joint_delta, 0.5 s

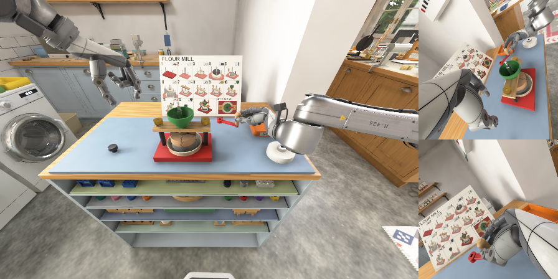R joints 69 73 -56 131 -151 56 -28, 618 -114 107, 48 81 -34, 86 -51 0, 16, tips 15 32 134, 26 65 135, 7 63 135, -11 47 60. L joints 122 92 -90 124 118 -60 12, 526 251 223, 0 0 -100, -71 71 0, 31, tips 13 -18 134, 16 -83 136, 7 -47 80, -11 -44 71. Torso joints 554. Camera 140 2 383, 77 1 -63, 2 -100 0

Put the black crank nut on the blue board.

R480492499503474505508485t497519494i499490497m500491496r500499500 L500500500500500500500499t500500500m500500500r500500500
